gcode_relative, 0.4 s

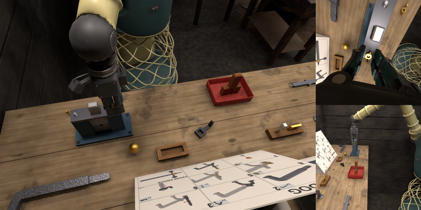R 722 -377 146, 0 0 -100, -97 23 0, 27. Base. Camera 1058 -406 629, -48 25 -84, 43 90 1

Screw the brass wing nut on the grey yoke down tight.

G91 G1 X0.5 Y-1.0 Z18.0 A0.0 B0.1 C31.3 S26.0
